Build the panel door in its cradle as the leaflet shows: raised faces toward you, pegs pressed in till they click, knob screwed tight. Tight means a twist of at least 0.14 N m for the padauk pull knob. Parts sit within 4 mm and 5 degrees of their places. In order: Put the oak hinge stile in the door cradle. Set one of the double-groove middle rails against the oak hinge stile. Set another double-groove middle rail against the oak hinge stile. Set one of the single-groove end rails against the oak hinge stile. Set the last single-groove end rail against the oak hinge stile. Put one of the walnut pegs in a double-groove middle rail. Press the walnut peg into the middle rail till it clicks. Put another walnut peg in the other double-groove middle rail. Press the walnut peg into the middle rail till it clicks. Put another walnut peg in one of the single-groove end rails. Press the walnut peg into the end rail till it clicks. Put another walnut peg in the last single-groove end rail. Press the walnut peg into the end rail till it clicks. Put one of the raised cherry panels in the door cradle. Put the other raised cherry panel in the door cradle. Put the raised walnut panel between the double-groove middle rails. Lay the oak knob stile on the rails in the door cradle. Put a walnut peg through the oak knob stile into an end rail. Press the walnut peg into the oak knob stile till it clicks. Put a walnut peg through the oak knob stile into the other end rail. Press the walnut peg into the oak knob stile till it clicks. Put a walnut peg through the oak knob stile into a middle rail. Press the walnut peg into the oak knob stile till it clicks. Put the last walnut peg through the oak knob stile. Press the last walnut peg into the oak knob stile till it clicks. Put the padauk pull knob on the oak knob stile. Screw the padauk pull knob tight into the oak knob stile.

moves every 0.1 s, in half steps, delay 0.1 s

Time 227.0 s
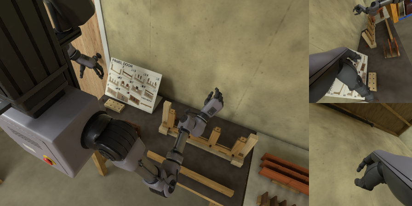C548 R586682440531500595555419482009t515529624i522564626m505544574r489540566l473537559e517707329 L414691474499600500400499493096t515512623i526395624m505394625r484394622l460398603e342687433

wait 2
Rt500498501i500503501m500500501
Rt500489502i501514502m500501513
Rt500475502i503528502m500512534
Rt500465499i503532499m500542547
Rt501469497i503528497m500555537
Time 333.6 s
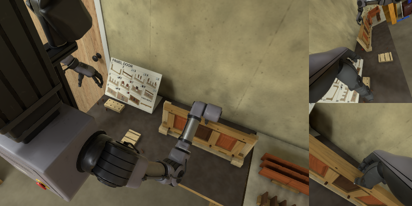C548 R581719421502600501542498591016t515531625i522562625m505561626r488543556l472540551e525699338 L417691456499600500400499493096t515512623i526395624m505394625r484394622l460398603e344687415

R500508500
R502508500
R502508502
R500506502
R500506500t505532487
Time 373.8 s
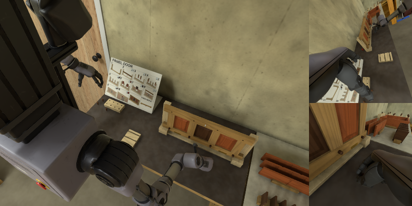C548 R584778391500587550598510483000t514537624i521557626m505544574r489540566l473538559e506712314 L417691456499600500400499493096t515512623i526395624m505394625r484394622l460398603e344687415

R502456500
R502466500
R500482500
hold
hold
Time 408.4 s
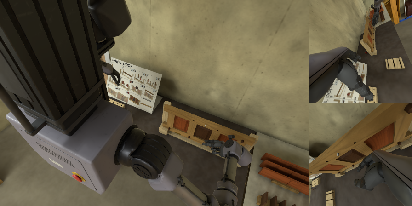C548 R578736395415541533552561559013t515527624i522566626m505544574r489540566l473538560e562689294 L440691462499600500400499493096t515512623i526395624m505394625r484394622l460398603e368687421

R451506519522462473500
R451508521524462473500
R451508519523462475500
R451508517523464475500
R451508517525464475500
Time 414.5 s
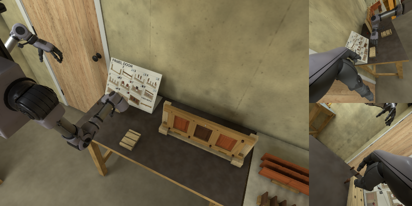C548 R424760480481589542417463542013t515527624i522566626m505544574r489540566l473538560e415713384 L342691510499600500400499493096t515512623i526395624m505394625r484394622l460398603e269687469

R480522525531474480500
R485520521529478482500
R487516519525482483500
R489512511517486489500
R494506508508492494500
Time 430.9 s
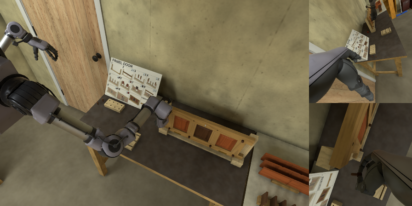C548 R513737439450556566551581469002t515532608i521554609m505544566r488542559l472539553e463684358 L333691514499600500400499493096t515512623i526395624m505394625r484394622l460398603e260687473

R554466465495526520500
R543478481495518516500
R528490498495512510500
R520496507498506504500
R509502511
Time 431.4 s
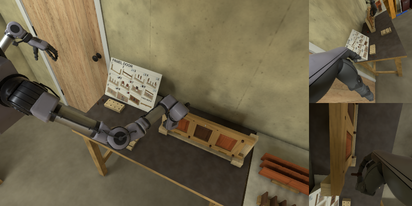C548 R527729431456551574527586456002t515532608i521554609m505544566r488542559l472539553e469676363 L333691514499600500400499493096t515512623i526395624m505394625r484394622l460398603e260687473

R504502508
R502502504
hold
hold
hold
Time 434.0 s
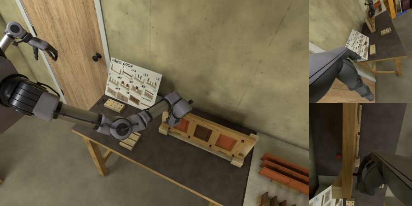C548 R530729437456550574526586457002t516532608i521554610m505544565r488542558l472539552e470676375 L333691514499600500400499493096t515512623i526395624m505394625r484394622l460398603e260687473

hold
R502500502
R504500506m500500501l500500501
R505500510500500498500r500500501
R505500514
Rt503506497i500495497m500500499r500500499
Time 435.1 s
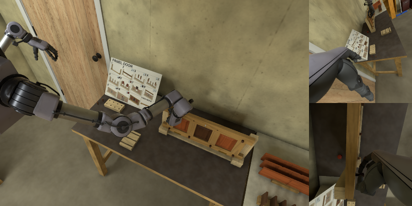C548 R531730438456551574527586457001t515533608i521554610m505545564r488543557l472540551e470676378 L333691514499600500400499493096t515512623i526395624m505394625r484394622l460398603e260687473

hold
R500500502
hold
hold
R500500500
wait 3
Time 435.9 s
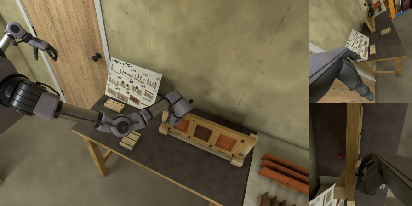C548 R531730438456550574527586457002t515533608i521554610m505545563r488543556l472540551e470676378 L333691514499600500400499493096t515512623i526395624m505394625r484394622l460398603e260687473

Rt502505498i500495497
Rt501501500i500499500
Rt500499500i500501500
hold
Rt500499500i500501500
Rt500499500i500501500
Rt500496500i500504500
Rt500492501i501511499m500499504r500498504l500499503
Ri501510500m500498507r500499505l500499504
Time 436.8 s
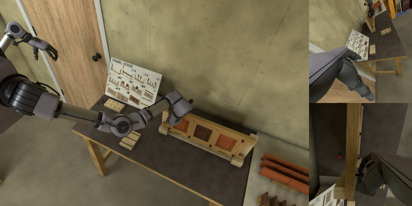C548 R531730438456550574527586457005t515530608i522556610m505545563r488543556l472540551e470676378 L333691514499600500400499493096t515512623i526395624m505394625r484394622l460398603e260687473

Rt501497500m500498507r500499506l500499504
Rt500501500i500502500m500499507r500499506l500499504
R498500496t500503500r500499505l500499504
R495498490m500500503l500499504
R489498477502504498500
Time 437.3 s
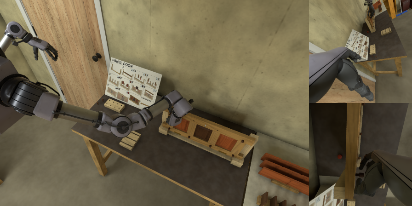C548 R531730438456550574527586457014t515525609i523566610m505543572r489541564l473539557e470676377 L333691514499600500400499493096t515512623i526395624m505394625r484394622l460398603e260687473

R488500471504508498500r500500501l500499501
R488500469506516498500m500500501
R491496475508524498500
R491494477510528499500
R493494482512532499500
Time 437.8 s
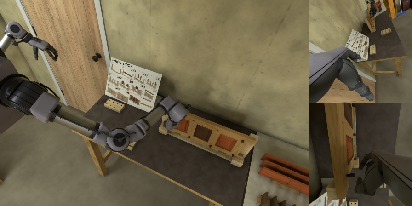C548 R529729432466548581523587457012t515527609i523566609m505543574r489541566l473537559e469676358 L333691514499600500400499493096t515512623i526395624m505394625r484394622l460398603e260687473

R493494484512532499500
R493496486510528499500
R495496490508520498500
R496498494506512498500
hold
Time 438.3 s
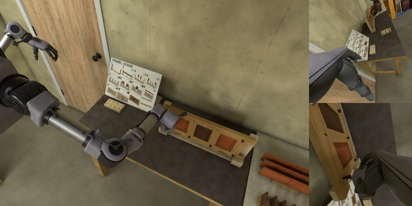C548 R528728428490541591514591461012t515527609i523566609m505543574r489541566l473537559e470664339 L333691514499600500400499493096t515512623i526395624m505394625r484394622l460398603e260687473

hold
hold
Ri500500501
Rt500496505i500506508
Rt500485513i502519515
Rt500474515i502532514
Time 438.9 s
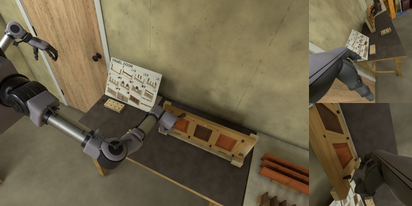C548 R528727428492540591514591462021t515522614i523573618m505543574r489541566l473537559e470663338 L333691514499600500400499493096t515512623i526395624m505394625r484394622l460398603e260687473

Rt500469510i502528508
Rt500474502i502520500
hold
hold
hold
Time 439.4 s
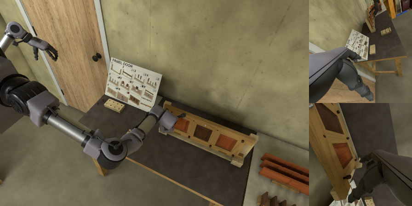C548 R528727428492540591514591462071t515488623i526605625m505543574r489541566l473537559e470663338 L333691514499600500400499493096t515512623i526395624m505394625r484394622l460398603e260687473

Rt501502501i500498501
Rt500506501i499494501
Rt500509501i499491501
Rt500511501i499490500
Rt500511501i499490500
Ri499490500
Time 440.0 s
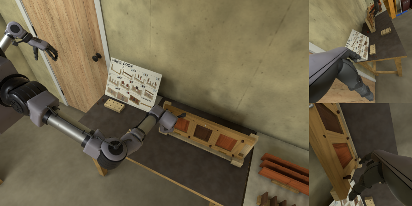C548 R528727428492540591514591462056t515497624i525594626m505543574r489541566l473537559e470663338 L333691514499600500400499493096t515512623i526395624m505394625r484394622l460398603e260687473

Rt500504499i499490500
Rt500501498i499489500
Rt500505499i499489500
Rt500508500i499489500
Rt500510500i499489500
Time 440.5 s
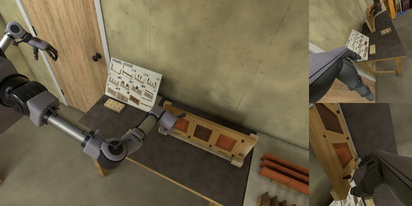C548 R528727428492540591514591462041t515505625i523579626m505543574r489541566l473537559e470663338 L333691514499600500400499493096t515512623i526395624m505394625r484394622l460398603e260687473

Rt500510500i499489500
Rt500509500i499489500
Rt500509500i499489500
Rt500510500i500494500
Rt500511500i500494500
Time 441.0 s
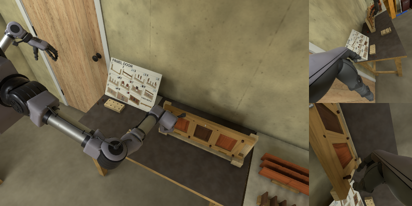C548 R528727428492540591514591462017t515520625i522561626m505543574r489541566l473537559e470663338 L333691514499600500400499493096t515512623i526395624m505394625r484394622l460398603e260687473

Rt500511500
Rt500511500
Rt500506498i499493497m500500499
Rt500501500i500499500m500501500
Rt500502500
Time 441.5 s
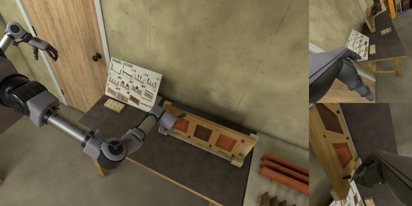C548 R528727428492540591514591462000t515534624i521555625m505543574r489541566l473537559e470663338 L333691514499600500400499493096t515512623i526395624m505394625r484394622l460398603e260687473

Rt500506499i499496499
Rt499500500i500501500
Rt500501500
hold
Rt500501500i500498500
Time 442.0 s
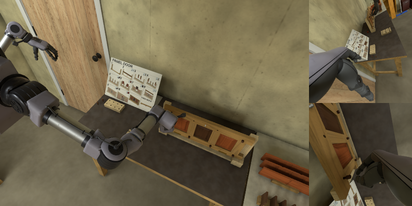C548 R528727428492540591514591462000t515536624i521555625m505544574r489541566l473537559e470663338 L333691514499600500400499493096t515512623i526395624m505394625r484394622l460398603e260687473

Rt500504500i499495500
Rt500504500
Rt500504500i500496500
R502500502t500504500
R508498508t501503499i500495498
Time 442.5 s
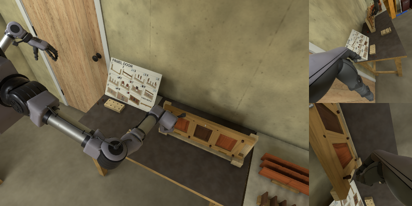C548 R528727428492540591514591462000t515540624i521552626m505544574r489541566l473537559e470663338 L333691514499600500400499493096t515512623i526395624m505394625r484394622l460398603e260687473

R509496515t501510496i499488495m500500497r500500498l500500498
R507498514t502517493i498482492r500500497
R505500512t502519492i498481491m500500497l500500497
R505502512t503518493m500500497r500500497
R505500512m500500497r500500497l500500498
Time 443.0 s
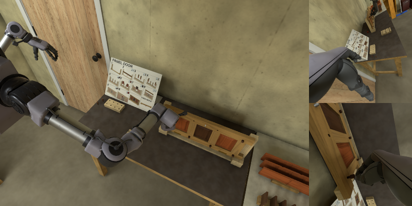C548 R529727431492540591514591462000t513542623i520548625m505544571r489541563l473537557e469668342 L333691514499600500400499493096t515512623i526395624m505394625r484394622l460398603e260687473

R505500512m500500497l500500498
R507498514t504511496i499488494m500500497r500500497l500500498
R507498518t504505498i500493497m500500497r500501497l500501498
R507498520t504505499i500494498m500500499r500501499
R507498520m500500501r500500501l500501500
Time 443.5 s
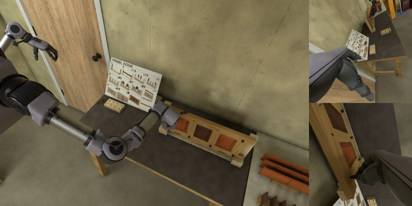C548 R531727433492540591514591461000t512542623i521548625m505544567r488541559l473538554e468672346 L333691514499600500400499493096t515512623i526395624m505394625r484394622l460398603e260687473

R505498524t503507498i499492497r500500502
R504500526t503509497i499491496r500500501
R506500526t504510497i499490496
R503498522t504511496i499489495m500500499r500500499
Rt506512496i499488495l500501499
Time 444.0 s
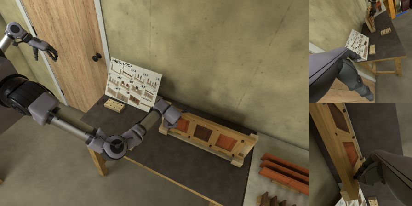C548 R533727435492541591513591461000t511541624i520548625m505544568r488541560l473539554e468675350 L333691514499600500400499493096t515512623i526395624m505394625r484394622l460398603e260687473

Rt506513495i499487494m500500498r500501498
hold
R499500518t506514495
R495500514t506507498i500495497m500500502r500499502l500499501
R490500505t505496500i500507500m500500506r500498506l500499504
R480502497502496498500t504491501i501513501m500500506r500498507l500499505
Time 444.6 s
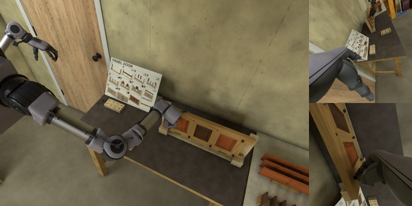C548 R533727435492540591514591461000t511542623i521548625m505544567r488542559l473539554e468674350 L333691514499600500400499493096t515512623i526395624m505394625r484394622l460398603e260687473

R469506490502488496500t504497501i501506501m500500506l500499505
R456510493502478492500t502495501i501507501r500500503
R450514501503468488500t501495500i501505500
R443518517503460484500t500491500i501508500
R438522526503454482500t500492500i501507500
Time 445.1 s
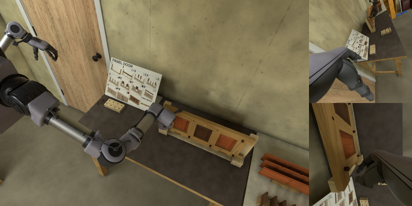C548 R520730436474540588531590468006t515532624i522562625m505544574r489540566l473538559e466672342 L333691514499600500400499493096t515512623i526395624m505394625r484394622l460398603e260687473

R438522528505454482500
R438522528505454482500
R438522528505454482500
R440520531507456484500
R442520531509456483500
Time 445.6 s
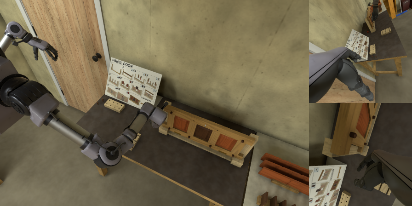C548 R503736442448543574553584489013t515527624i522566625m505544574r489540566l473538559e462680345 L333691514499600500400499493096t515512623i526395624m505394625r484394622l460398603e260687473

R442518531509454483500
R444516531509454483500
R446516529511454483500
R448516529513454483500
R450516529513456481500
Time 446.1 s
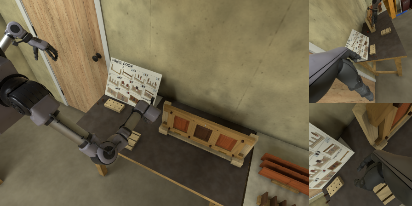C548 R487741450428547551564573522013t515527624i522566625m505544574r489540566l473538559e455691353 L333691514499600500400499493096t515512623i526395624m505394625r484394622l460398603e260687473

R448516529513456481500
R448516529513456483500
R450514529515456483500
R448514527515456483500
R448514527517456483500
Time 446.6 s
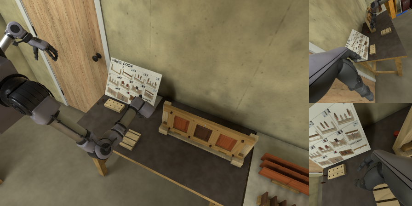C548 R473745457421556526559557558013t515527624i522566625m505544574r489540566l473538559e448699363 L333691514499600500400499493096t515512623i526395624m505394625r484394622l460398603e260687473

R448514529519456481500
R450512529519458481500
R448512527519458483500
R448512529521458483500
R456510525519462485500
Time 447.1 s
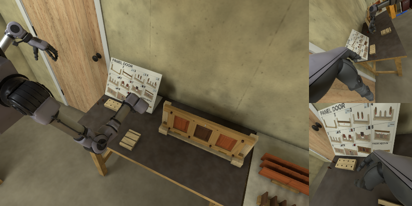C548 R459749464425566505537535586013t515527624i522566625m505544574r489540566l473538559e440705373 L333691514499600500400499493096t515512623i526395624m505394625r484394622l460398603e260687473

R477506513511480491500
R494502504502494496500
hold
hold
R479504511510484493500
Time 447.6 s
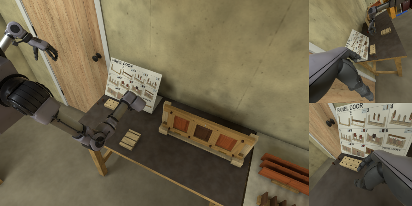C548 R455751466429571499527528592013t515527624i522566625m505544574r489540566l473538559e436706378 L333691514499600500400499493096t515512623i526395624m505394625r484394622l460398603e260687473

R459510524519466485500
R448512531523458483500
R450510529525460483500
R450510527527460484500
R450512525525460483500
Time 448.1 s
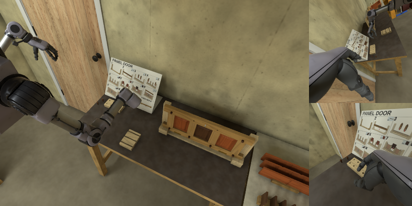C548 R444753473441580493498507600013t515527624i522566625m505544574r489540566l473538559e429708385 L333691514499600500400499493096t515512623i526395624m505394625r484394622l460398603e260687473

R452510527527460484500
R452510527527462484500
R452510525529462484500
R455510523529462486500
R459510524531462486500
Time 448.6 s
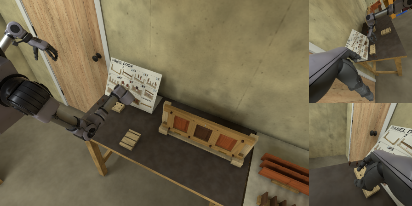C548 R431757480457590496461485591013t515527624i522566625m505544574r489540566l473538559e420709393 L333691514499600500400499493096t515512623i526395624m505394625r484394622l460398603e260687473

R458510526531464486500
R459510524531466486500
R461508524533464486500
R463508522533464486500
R463510524535466486500
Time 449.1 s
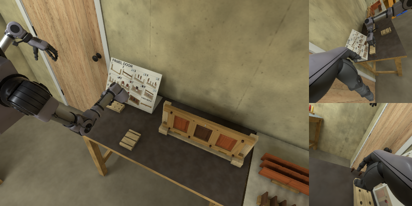C548 R420760488470594514428468561013t515527624i522566625m505544574r489540566l473538559e413709402 L333691514499600500400499493096t515512623i526395624m505394625r484394622l460398603e260687473

R463512522535466486500
R463510522535466486500
R465508522535468488500
R463510522535468488500
R465512520535468488500
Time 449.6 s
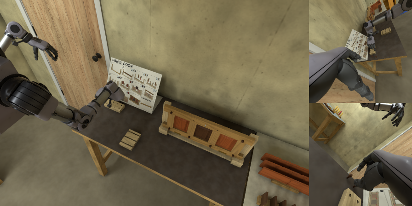C548 R410763495474590536410464523013t515527624i522566625m505544574r489540566l473538559e408707408 L333691514499600500400499493096t515512623i526395624m505394625r484394622l460398603e260687473

R467510520535470490500
R471510518533474492500
R473508516529476492500
R481506513520482493500
R490504507512490497500
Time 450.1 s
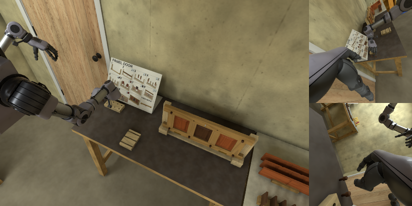C548 R402765500471580552405470493013t515527624i522566625m505544574r489540566l473538559e407705412 L333691514499600500400499493096t515512623i526395624m505394625r484394622l460398603e260687473

R496502502506496498500
hold
hold
hold
R500508500
R500518498
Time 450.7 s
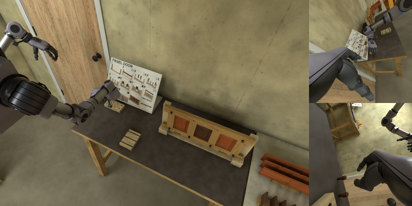C548 R401765501470578555405471489013t515527624i522566625m505544574r489540566l473538559e407704414 L333691514499600500400499493096t515512623i526395624m505394625r484394622l460398603e260687473

R502528498
R502538498498500500500
R502540500
R502532500
R500524498
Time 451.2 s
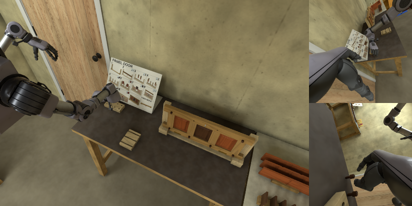C548 R401774501470579554405471489013t515527624i522566625m505544574r489540566l473538559e411700419 L333691514499600500400499493096t515512623i526395624m505394625r484394622l460398603e260687473

R500516500
hold
hold
hold
Rt500502500i500499500
